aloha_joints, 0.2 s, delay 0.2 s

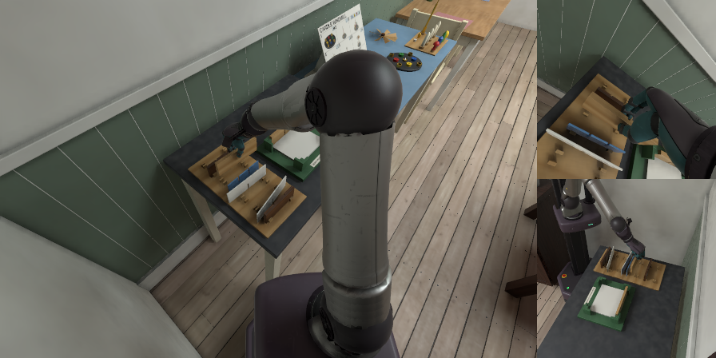R joints -15 31 5 98 39 21 -60, 559 238 138, 0 0 -100, 70 71 0, 7, tips 16 34 124, 24 56 125, 7 55 126, -10 41 57, -22 41 52. Torso joints 705. Camera 15 152 731, 58 -2 -81, -4 -100 0
[-0.265, 0.549, 0.084, 1.712, 0.683, 0.372, -1.049, 0.07, 0.016, 0.034, 0.124, 0.024, 0.056, 0.125, 0.007, 0.055, 0.126, -0.010, 0.041, 0.057, -0.022, 0.041, 0.052, 0.705]

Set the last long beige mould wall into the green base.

[-0.100, 0.553, 0.133, 1.701, 0.697, 0.437, -1.192, 0.00, 0.016, 0.051, 0.118, 0.021, 0.047, 0.122, 0.006, 0.045, 0.121, -0.010, 0.042, 0.056, -0.021, 0.042, 0.051, 0.705]
